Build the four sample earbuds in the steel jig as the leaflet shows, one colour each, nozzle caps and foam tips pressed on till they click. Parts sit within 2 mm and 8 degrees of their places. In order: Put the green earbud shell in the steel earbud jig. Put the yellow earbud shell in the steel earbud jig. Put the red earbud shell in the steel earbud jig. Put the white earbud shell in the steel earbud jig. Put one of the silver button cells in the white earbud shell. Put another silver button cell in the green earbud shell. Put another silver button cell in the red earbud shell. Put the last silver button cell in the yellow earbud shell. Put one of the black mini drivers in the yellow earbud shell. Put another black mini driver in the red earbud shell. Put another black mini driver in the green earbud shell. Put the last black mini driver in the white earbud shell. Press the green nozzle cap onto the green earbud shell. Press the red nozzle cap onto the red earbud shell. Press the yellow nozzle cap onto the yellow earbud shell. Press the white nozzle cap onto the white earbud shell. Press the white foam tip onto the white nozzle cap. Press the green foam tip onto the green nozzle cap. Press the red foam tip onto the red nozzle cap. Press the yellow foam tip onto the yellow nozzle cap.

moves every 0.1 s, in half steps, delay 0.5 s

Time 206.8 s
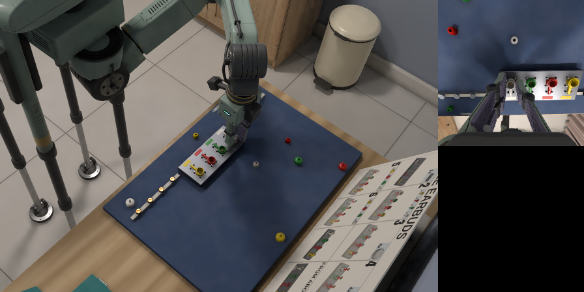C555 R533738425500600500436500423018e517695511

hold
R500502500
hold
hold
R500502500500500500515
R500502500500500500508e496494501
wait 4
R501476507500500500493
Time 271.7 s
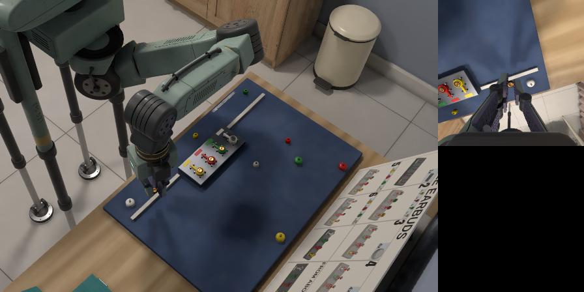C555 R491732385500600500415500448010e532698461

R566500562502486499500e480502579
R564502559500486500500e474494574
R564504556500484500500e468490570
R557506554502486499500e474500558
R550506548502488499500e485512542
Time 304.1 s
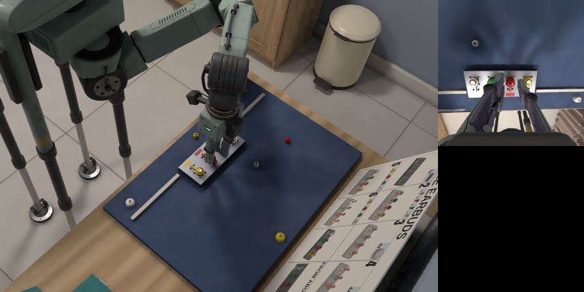C555 R522731408497600496438495422025e527700496

R559502429
R562504427500500497500
R562508429500500497500e505502422
R562512429500500497500e503502422
R555516434500500497500e500506429
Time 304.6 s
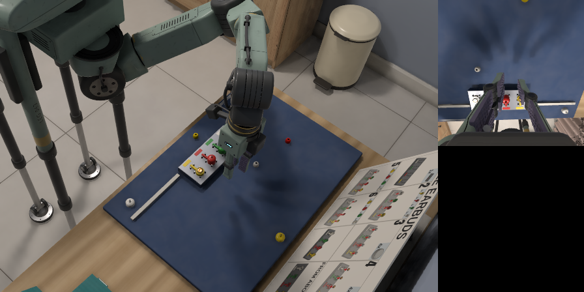C555 R533728395497600497438496422025e530696484

R552520439500500497500e500510432
R543524451
R536526459
R525528470499500496500
R514528482
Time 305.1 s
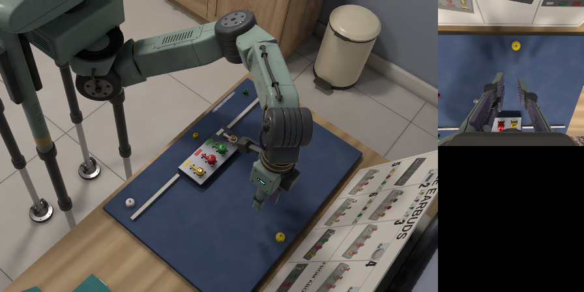C555 R549729377498600499437498422025e532697463

R507520492
hold
R500500500500500500500
hold
R500500500
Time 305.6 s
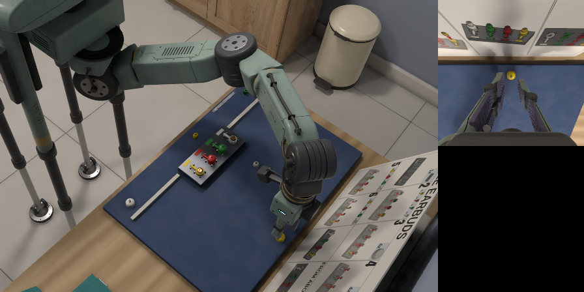C555 R558736366499600500437499422025e532700449

hold
R500504500
R500506500
R500508500
R500508500
R500510500
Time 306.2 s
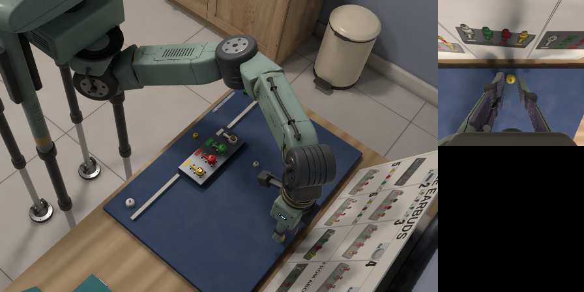C555 R558737365500600500437500422025e532702448

R498512501
R498512501
R500510500
R500510500
R500510500
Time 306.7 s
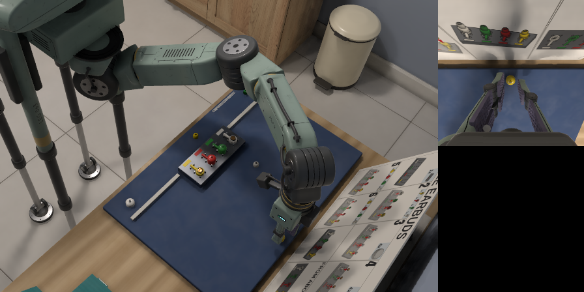C555 R558739365500600500437500422025e533702449

R500508500
R500506500
hold
hold
hold
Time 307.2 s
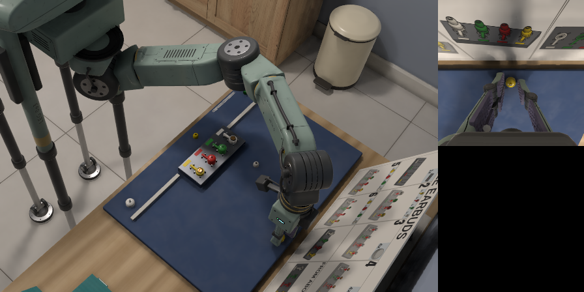C555 R558742365500600500437500422025e533704449

R500500500500500500488
hold
hold
hold
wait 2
R500500500500500500494
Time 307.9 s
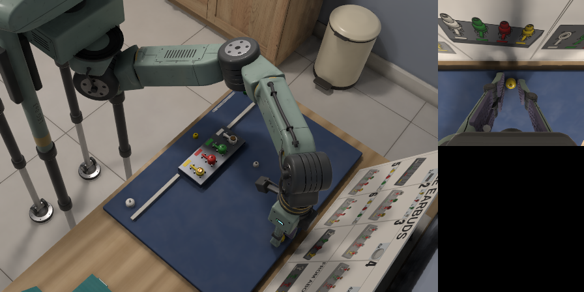C555 R558743365500600500437500422024e534705450

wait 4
R500486500e495486496
R498474501
R495462504
R491464507
R481466515
R472470522
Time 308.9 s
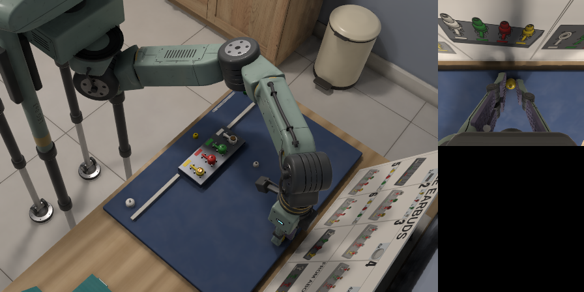C555 R558743365500600500437500422018e534705450

R460474533e498480540
R451480541e498480550
R441486548e499484557
R435490556e498490562
R431496558e498492562
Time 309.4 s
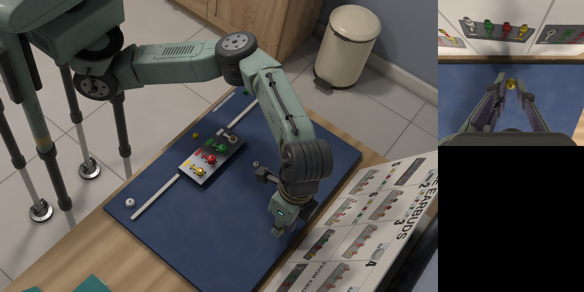C555 R556735367500600499437500422018e532700450

R429498558501500502500e495494562
R429502558e494494558
R430504557e492496555
R433506554e492498552
R438508551e493500546
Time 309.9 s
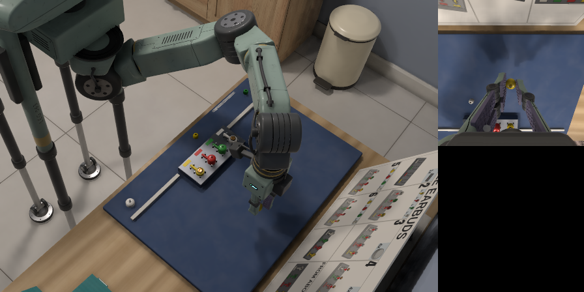C555 R543730378501600499437500422018e532696464

R449510545e492502539
R458512538
R470514526
R478514517
R489510509
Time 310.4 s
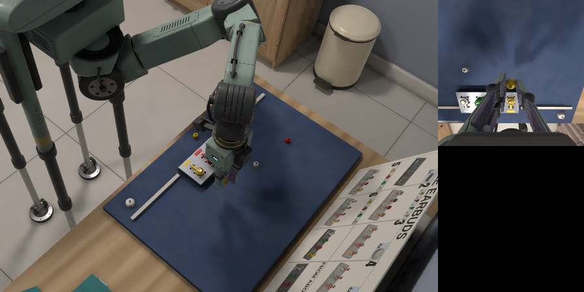C555 R525731393501600499437500422018e530694480

hold
hold
hold
R499502498
R498504497
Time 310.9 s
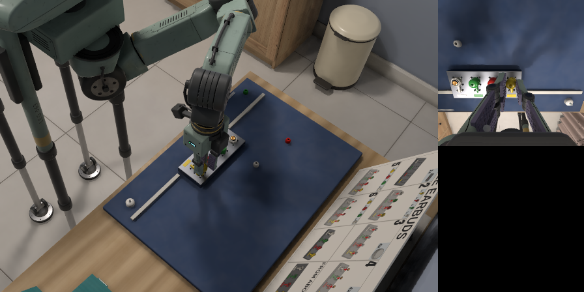C555 R515734401500600500437500422018e528696487

R498506497
R497506500
R497506500
R499506498
hold
R500502500
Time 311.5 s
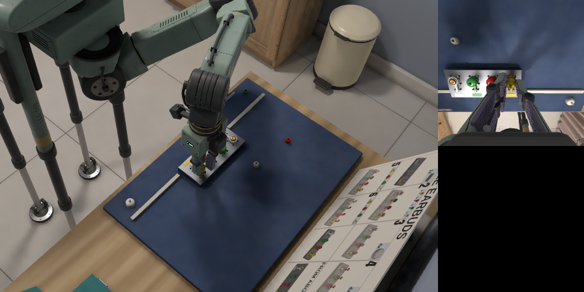C555 R514735401500600500437500422018e529696488

hold
hold
hold
hold
R501500502
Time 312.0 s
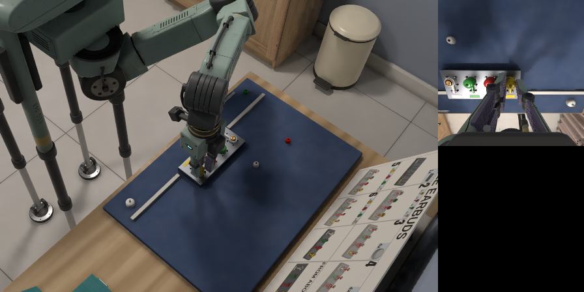C555 R514736401500600500437500422018e529696487

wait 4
R500502500
hold
hold
R500502500
hold
R500502500
R500502500
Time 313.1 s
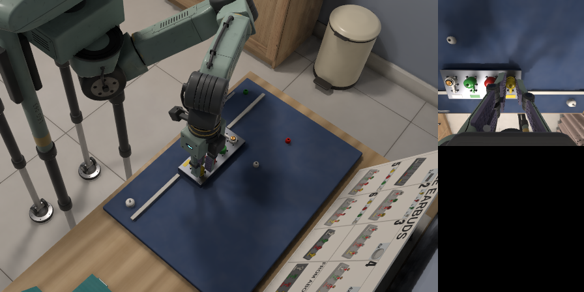C555 R514736401500600500437500422018e529697488

R500504500
hold
R500504500
R500504500
R500504500
R500506500
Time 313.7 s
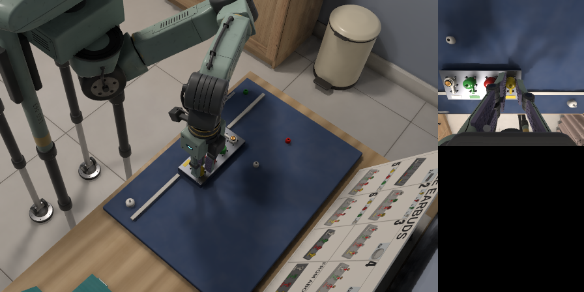C555 R514737401500600500437500422018e529697488

hold
R500508500
hold
R500500500
hold
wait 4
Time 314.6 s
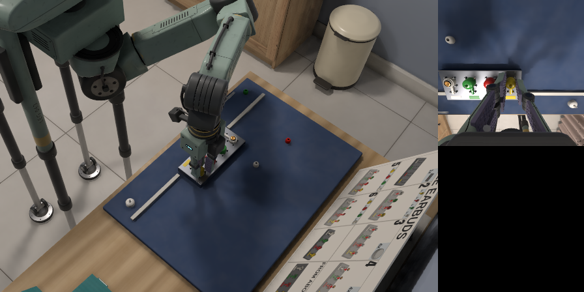C555 R514737401500600500437500422018e529697488

hold
R500498500
hold
R500496500
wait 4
R500502500
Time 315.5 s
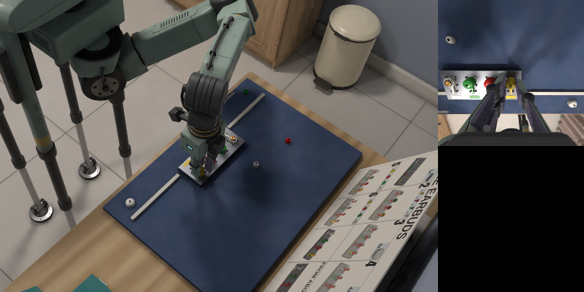C555 R514737401500600500437500422018e529697488

hold
R500502500
R500502500
hold
R500502500
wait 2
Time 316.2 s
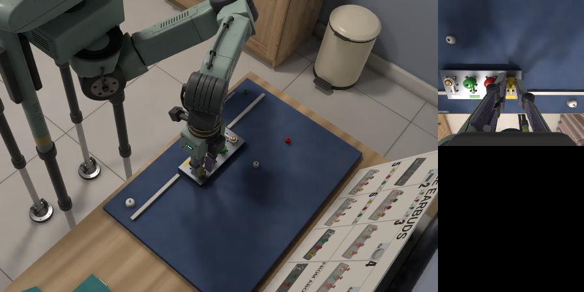C555 R514737401500600500437500422018e529697488

R500500500500500500514
R500500500500500500507
hold
hold
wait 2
R500484500
